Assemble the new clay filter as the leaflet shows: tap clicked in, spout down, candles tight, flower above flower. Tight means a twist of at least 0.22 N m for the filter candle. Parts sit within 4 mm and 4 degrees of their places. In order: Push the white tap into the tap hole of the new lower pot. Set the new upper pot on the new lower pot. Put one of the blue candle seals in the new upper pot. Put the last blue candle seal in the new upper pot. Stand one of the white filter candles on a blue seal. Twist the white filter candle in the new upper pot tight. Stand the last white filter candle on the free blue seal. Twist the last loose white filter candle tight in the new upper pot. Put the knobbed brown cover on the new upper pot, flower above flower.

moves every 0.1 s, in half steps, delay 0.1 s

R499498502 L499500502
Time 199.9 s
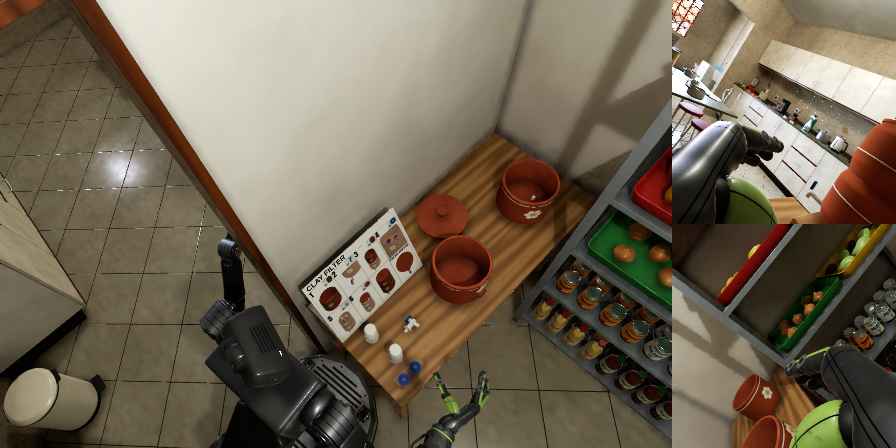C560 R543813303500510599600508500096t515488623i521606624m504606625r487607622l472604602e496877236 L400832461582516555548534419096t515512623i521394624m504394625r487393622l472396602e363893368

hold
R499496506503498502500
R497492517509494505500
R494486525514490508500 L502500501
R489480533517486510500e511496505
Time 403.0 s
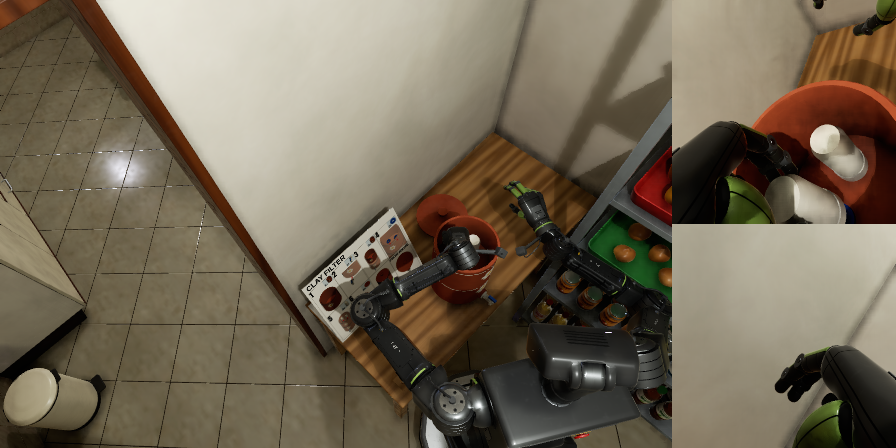C560 R604832444470558576480418554055t515512625i524582626m506582625r490540566l479539560e684839349 L557832399500600500494500400039t515483624i525430626m506429625r490457556l478458551e488804343

L498498498
hold
hold
hold
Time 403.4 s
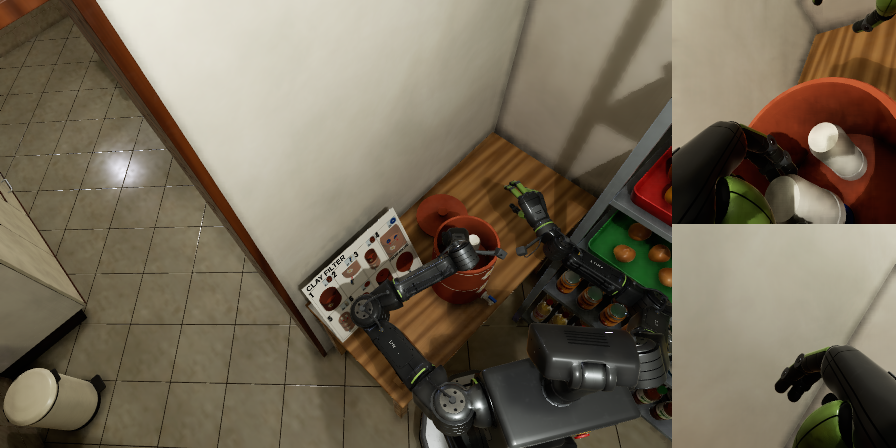C560 R604832444470558576480418554055t515512625i524582626m506582625r490540566l479539560e684839349 L557833399500600500494500400039t515483624i525430626m506429625r490457556l478458551e488805343

hold
L498498496
hold
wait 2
L500502496
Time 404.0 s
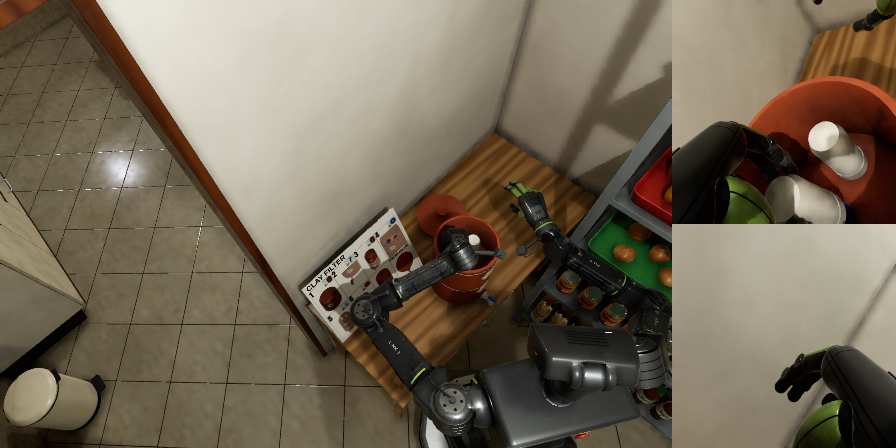C560 R604832444470558576480418554055t515512625i524582626m506582625r490540566l479539560e684839349 L557833399500600500494500400039t515483624i525430626m506429625r490457556l478458551e488805343

L500508498
L500516498
L500518498
L500516498
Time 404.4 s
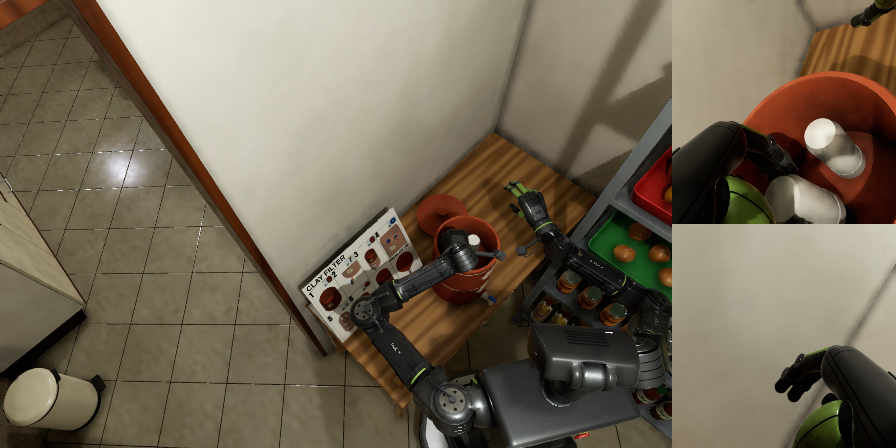C560 R604832444470558576480418554055t515512625i524582626m506582625r490540566l479539560e684839349 L557836399500600500494500400039t515483624i525430626m506429625r490457556l478458551e488807343

L500512498
L500510498
L500510496
L500510496
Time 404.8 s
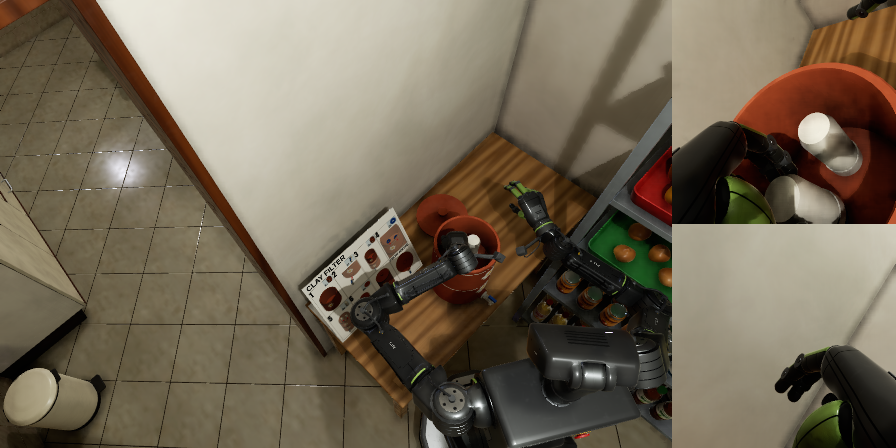C560 R604832444470558576480418554055t515512625i524582626m506582625r490540566l479539560e684839349 L557839399500600500494500400039t515483624i525430626m506429625r490457556l478458551e488808342

L498510496
L498508498
L500504498
hold
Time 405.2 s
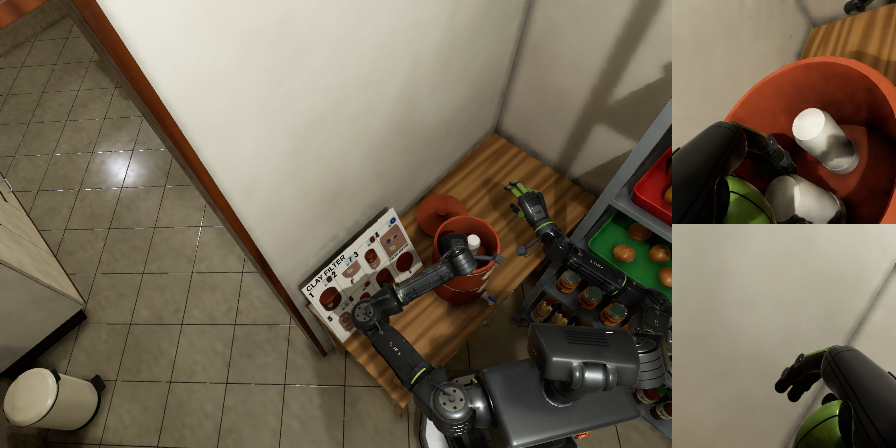C560 R604832444470558576480418554055t515512625i524582626m506582625r490540566l479539560e684839349 L557841399500600500494500400039t516483624i525430626m506429625r490457556l478458551e488810342

hold
L498502498500544500500e476492483
L498502498500588500500t500480497
L496502496502598500500e463482472
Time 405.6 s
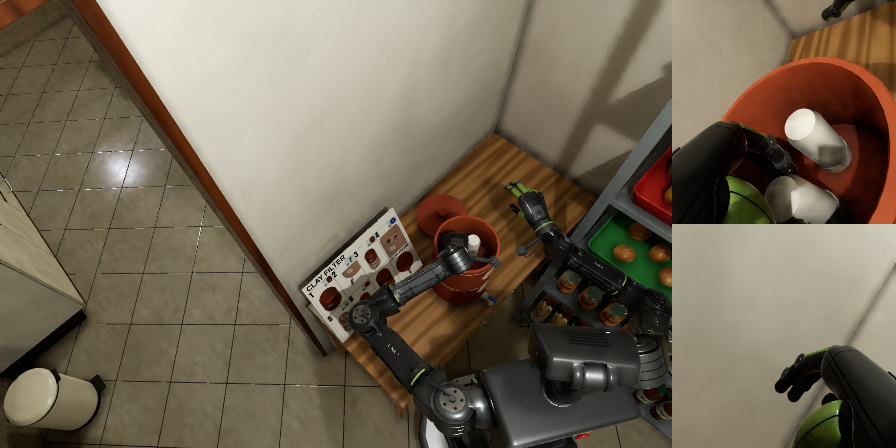C560 R604832444470557576480418554055t515512625i524582626m506582625r490540566l479539560e684839349 L558841399500600499463499407039t516484624i525430626m506429625r490457556l478458551e483808339

L496502498502594500500t500481497i497514497m501506498
L494502499500592500500
L494502501500592498500
L494502501502594498500
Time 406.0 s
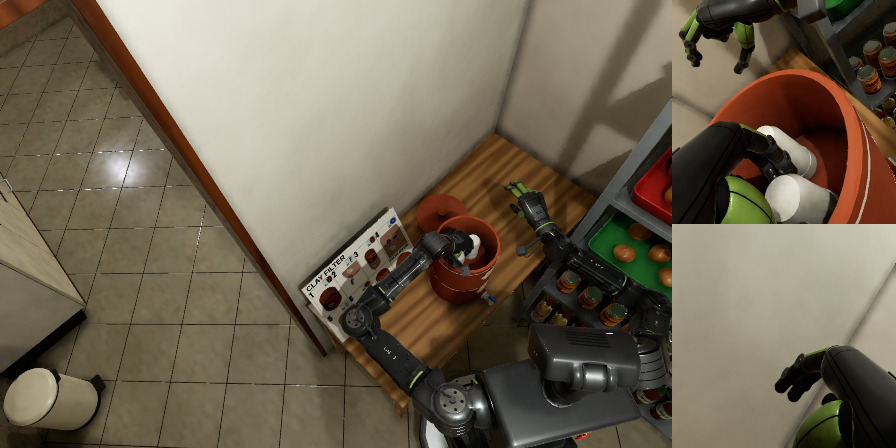C560 R604832444470557576480418554055t515512625i524582626m506582625r490540566l479539560e684839349 L558841399499600499412499453039t517484625i524429626m507429624r490457556l478458551e483806338

L494502501502598498500
L494502503500604500500t497482496m500505498
L494502503500608500500e579484555
L494502503500602500500t497487498i498511498m500505499e580470551
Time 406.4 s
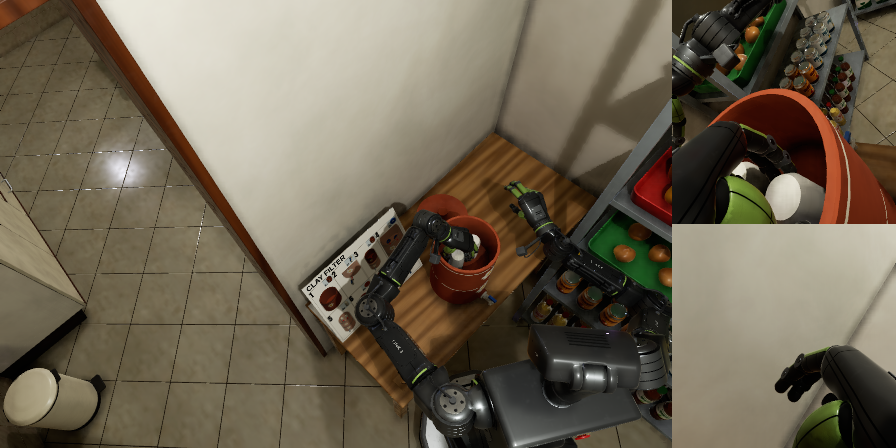C560 R604832444470557576480418554055t515512625i524582626m506582625r490540566l479539560e683839349 L557842399499600500402500518039t517483624i524428626m507428624r490457556l478458551e491806345

L496502502500562500500t499496500i499504500m500502500
Lt501502500i500499500m500499500
L496500502502502500500t500504500i500498500m500498500
L496500500502490500500t500506500i500496499m500496500
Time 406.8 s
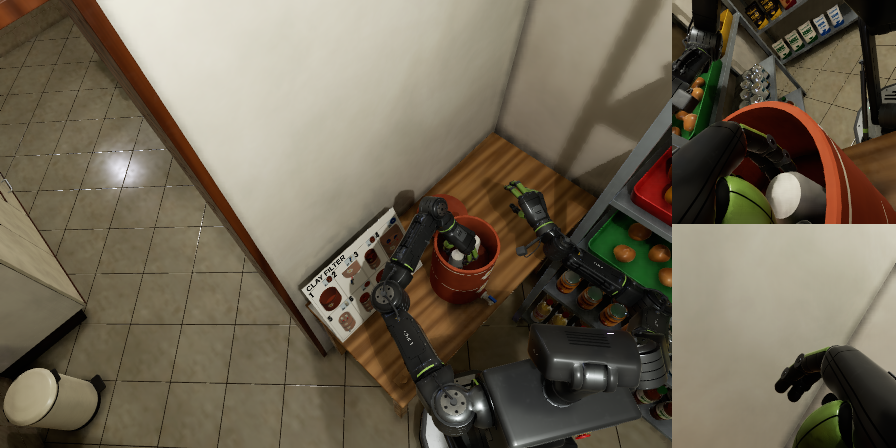C560 R604832444470558576480418554055t515512625i524582626m506582625r490540566l479539560e683839349 L557842399500600500415500552044t518484624i525425627m507426625r490457556l478458551e502802352

L496500498502452500500t499507500i499489498m500491500r500502504l501502502
L498498498502412500500t498503500m499491500l500501503e424512456
L498496496500396500500i499494499m499495500r500502507l501502506
L499496494500394500500t498499500i500501500r500500504l500501503
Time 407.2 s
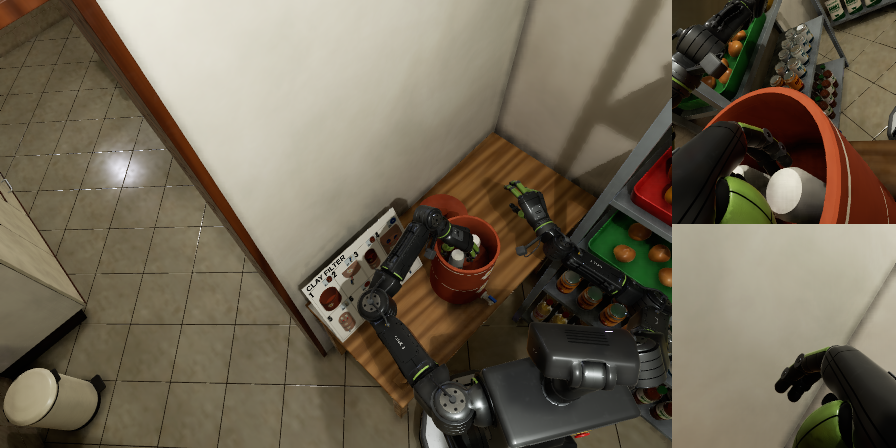C560 R604832444470558576480418554055t515512625i524582626m506582625r490540566l479539560e684839349 L557842400499600500400499500059t516489624i524415625m506417625r490459560l478460554e489804344

L501496494502402498500t499499500r500500502
L502496496502408498500r500500502l500500502
L502496498502412498500i500501500m500501500
L502498500502412498500r500500502e495500495
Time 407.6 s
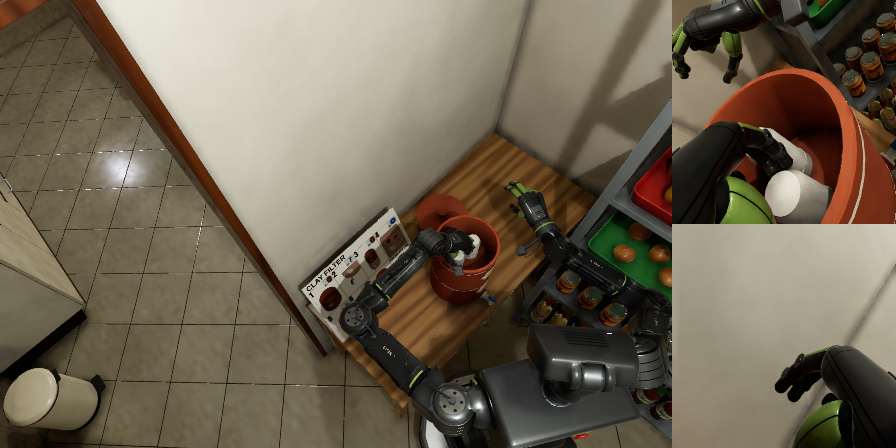C560 R604832444470558576480418554055t515512625i524582626m506582625r490540566l479539560e684839349 L557842399499600500424500435056t515489624i524417625m506418625r490459564l478460557e480803337

L500500498500410500500r500500502l500500502
L500498498500406500500
L500498498500398500500
L502498498500394500500r500501501l501501501
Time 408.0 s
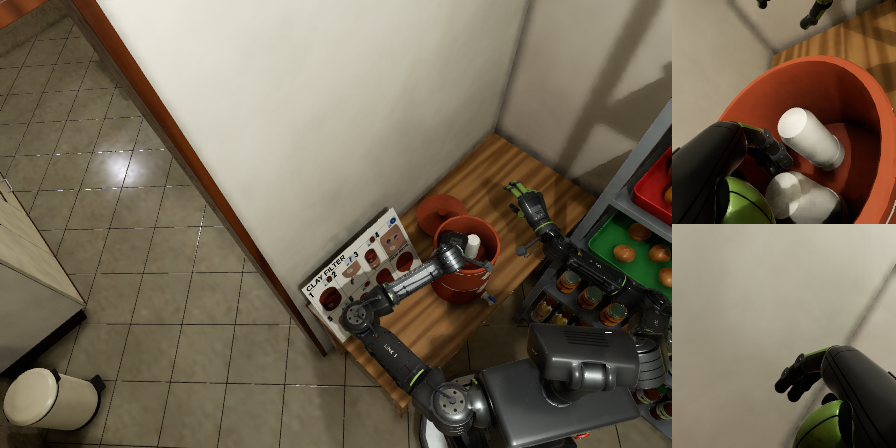C560 R604832444470558576480418554055t515512625i524582626m506582625r490540566l479539560e684839349 L557842399500600500485500401056t515489624i524418625m506418625r490459565l478460559e484804341

L502498498500394500500t500497500i500504500m500503500
L500498498500428502500t500488500i500512500m500511500
Li500512500m500511500
Lt500499500i499500500m501500500
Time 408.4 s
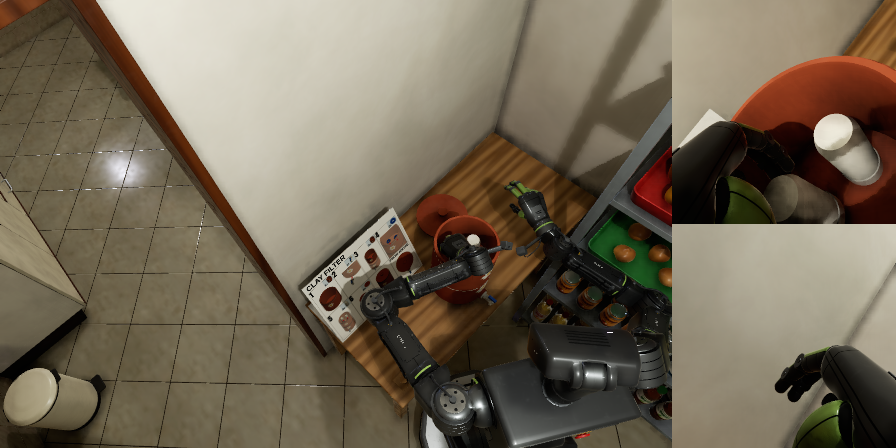C560 R604832444470558576480418554055t515512625i524582626m506582625r490540566l479539560e684839349 L557842399500600501536500407044t515484625i524425625m506425625r490460566l479461560e494806347

L496498498498504500500t501495499i499497500m500498500r500500499l500499499e496492500
L496498498498540500500t501488498i499500500m500501499r500500497l500500497e470488483
L498498498500582500500t501484497i500506499m500505498l501500497
L496498498500602500500r500500497l501500497
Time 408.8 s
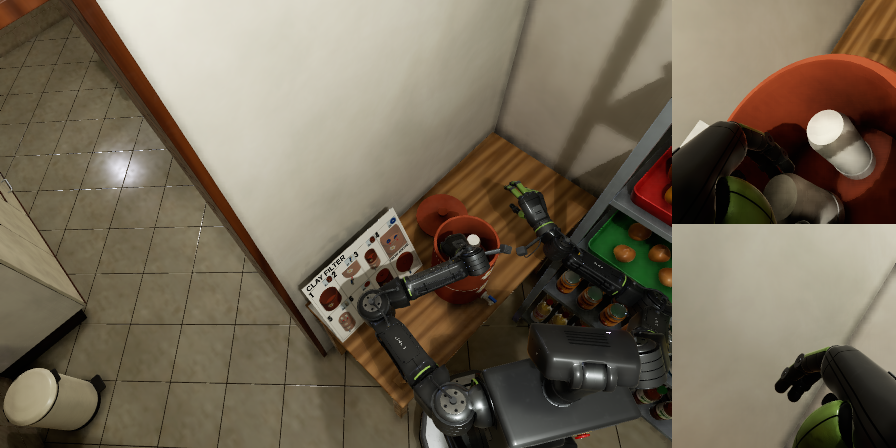C560 R604832444470557576480418554055t515512625i524582626m506582625r490540566l479539560e683838349 L558842399500600499507499400041t517482624i523427625m506425625r490460564l479461558e489804344

L494498499500606500500t499481497i500507499m500508499r500500497l501499497e443488456
L496496500502602498500r500500497e458478469
L496496502502594498500t498483497m499509499r500500497l500500498
L496498502502590498500r500500497l500500498
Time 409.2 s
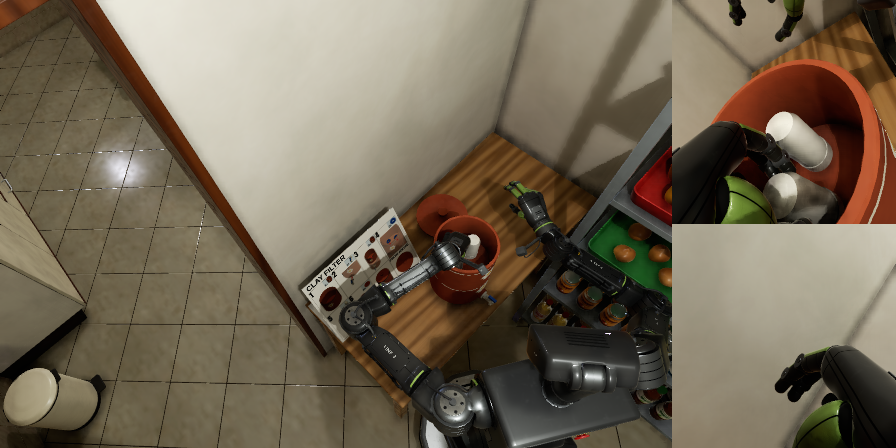C560 R604832444470558576480418554055t515512625i524582626m506582625r490540566l479539560e684839349 L557842399499600499436499423039t518481625i524429625m506426625r490460560l479460555e480801337

L496498504502588498500l500500498
L496498504500590498500r500499498l500499498
L498498504500594500500
L498498502502600500500
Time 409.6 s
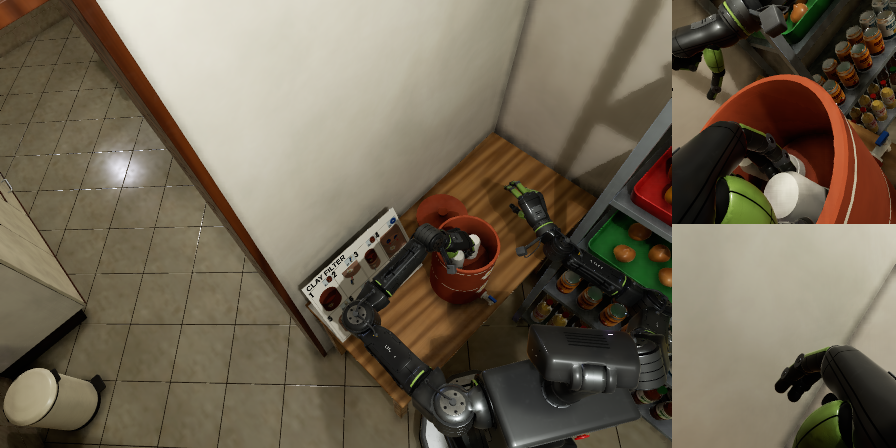C560 R604832444470558576480418554055t515512625i524582626m506582625r490540566l479539560e684839349 L557842399499600500402499480039t519481625i524428625m506426625r491459558l479460552e485803341

L498498502502606498500t495483496r499499499l500499499
L500498502500610498500m500507498e589480558
L500496502500582498500t498493499i499503500m500504499
L502496502500536500500t500501500i500501500m500501500r501501501l500501501
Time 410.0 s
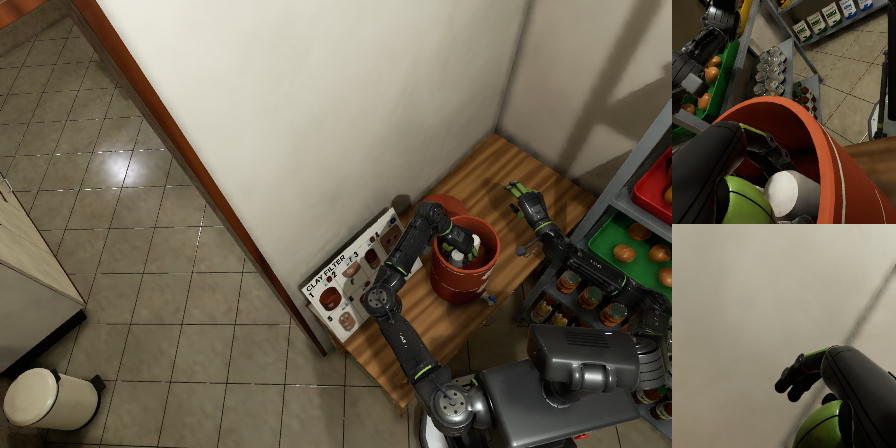C560 R604832444470558576480418554055t515512625i524582626m506582625r490540566l479539560e683839349 L557842399500600500411500546039t519480624i524427625m506425625r490459557l478459551e497802350

Lt500503500i500498500m500499500
L500496498502498500500t499505500i500496500m500496500
L500496498500468500500t498508500i500491500m500492500r500500502l500500502
L500498498500424500500t497506500m500494500r500501503l500500503e435508463
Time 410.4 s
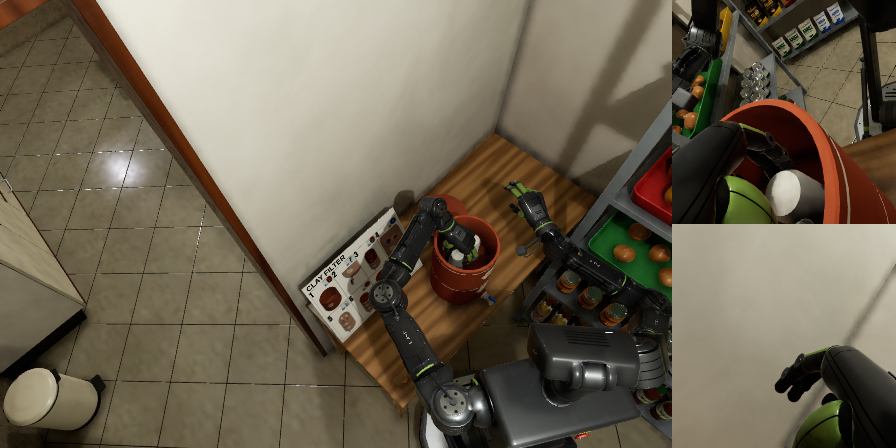C560 R604832444470558576480418554055t515512625i524582626m506582625r490540566l479539560e684839349 L557842400499600500410500544048t519485625i524422626m506421626r491460558l478460553e499801351

L498498496502400500500i500496500r499499504l500501503
L497496494502398498500t497500500r499500504l500500502
L499496494500402498500l500500502e440490455
L502498496500410498500r500500502
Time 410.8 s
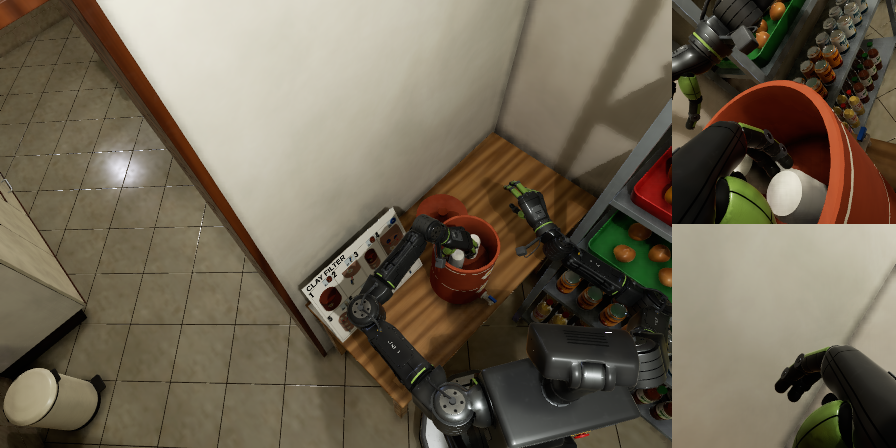C560 R604832444470557576480418554055t515512625i524582626m506582625r490540566l479539560e684839349 L557842399499600500404499471055t516488625i524418626m506418626r490460563l478460556e483801340

L502498498502414498500r500500502l500500502
L502498498502416498500r500500502
L500498498500416498500r500500502e500498500
L500498498500414500500l501500501
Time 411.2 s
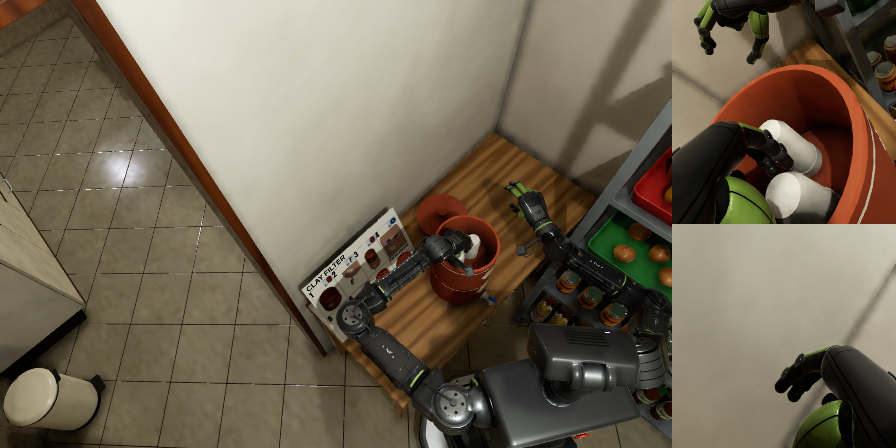C560 R604832444470558576480418554055t515512625i524582626m506582625r490540566l479539560e684839349 L557842399500600500434500425055t515488625i524418626m506418626r490460565l478460558e479798337

L500498498500408500500
L500496498500400500500
L502498498500394500500l500501501
L502498498500398502500t500494500i499506500m500506500e572502552
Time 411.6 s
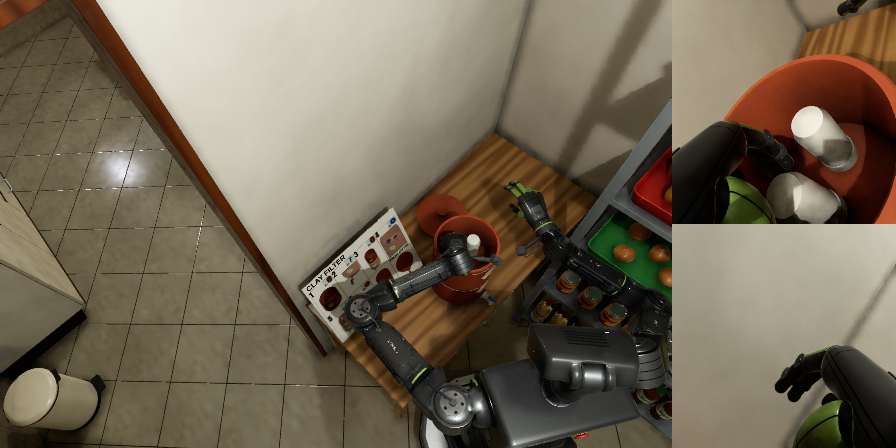C560 R604832444470558576480418554055t515512625i524582626m506582625r490540566l479539560e684839349 L557841399501600500500500400055t515488625i524418626m506418626r490460566l479460559e484799342

L500498498500438502500t500488500i499512500m500512500
Lt500492500i500508500m500509500
Lt500495499i500502499m500502499r500500499
L496500496498502500500t500490498i500501499m500502498r500500497l501499498
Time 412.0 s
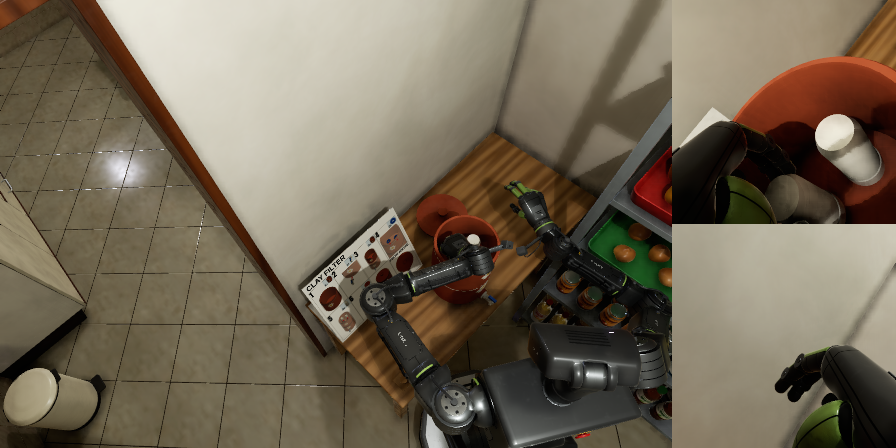C560 R604832444470558576480418554055t515512625i524582626m506582625r490540566l479539560e684839349 L557841399500600501536501407041t516482625i524427626m506426626r490460566l478461559e494799348

L498500498t500483496i499505498m500506497
Li499506499r500500497l501499497
Lt500483497i499508499m500508499r500500497
Ll500500498
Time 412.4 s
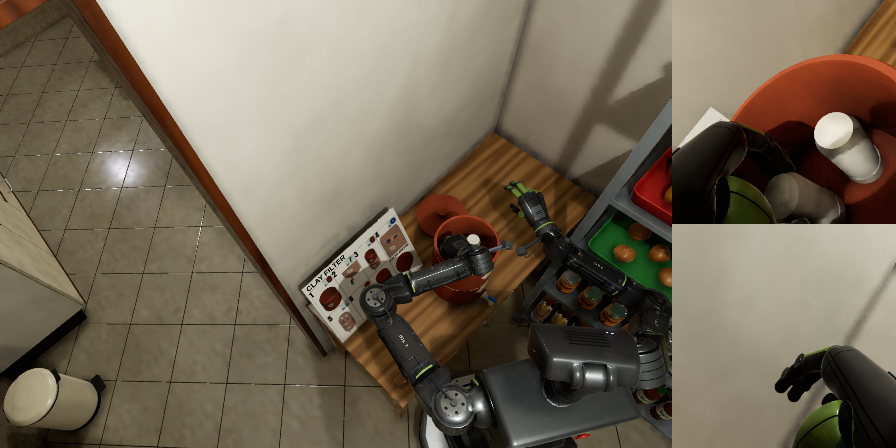C560 R604832444470558576480418554055t515512625i524582626m506582625r490540566l479539560e684839349 L557842399500600500536500407039t516480624i523427625m506426624r490460563l479460557e494799348

L498498498500508500500r500500497l500500498
L498498498500546500500m500507498l500500498
L498498498500588500500r500499497l500499498
L496498496500606500500e436496451
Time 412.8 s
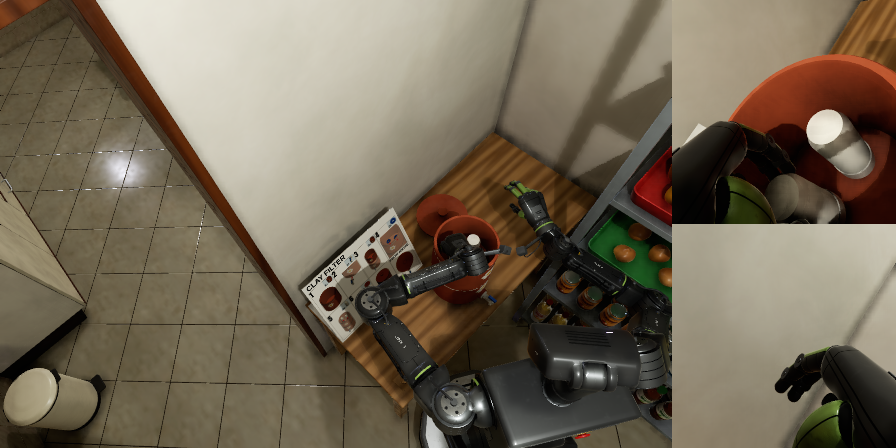C560 R604832444470558576480418554055t515512625i524582626m506582625r490540566l479539560e683839349 L557842399500600499502499400038t516481624i523428625m506427625r490460559l479460554e487799344

L496498498500604500500t500482496r500499498l500499498e447484458
L496498498502596498500
L496498500502586498500t498483496r500499498l500499498
L498498500500584498500
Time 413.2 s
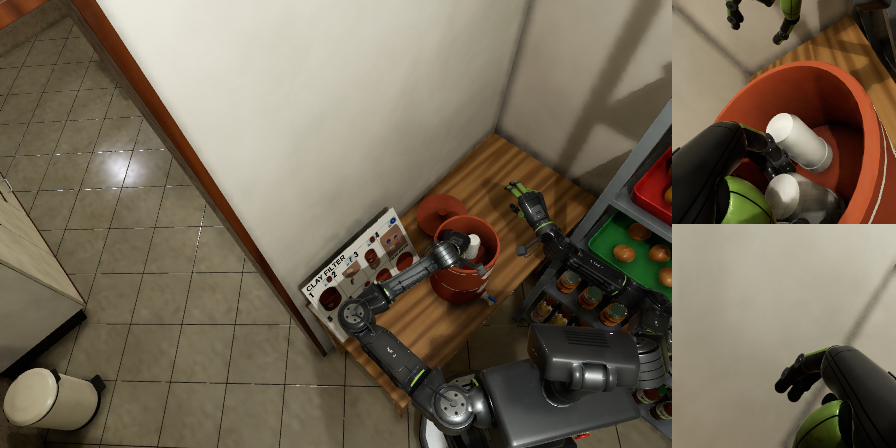C560 R604832444470557576480418554055t515512625i524582626m506582625r490540566l479539560e684839349 L557842399499600500435499424038t517480624i524428625m506427625r490459557l478459552e479797337

L496498500500584500500
L496498500500584500500r499499499
L498498502500592500500
L498498502500602498500
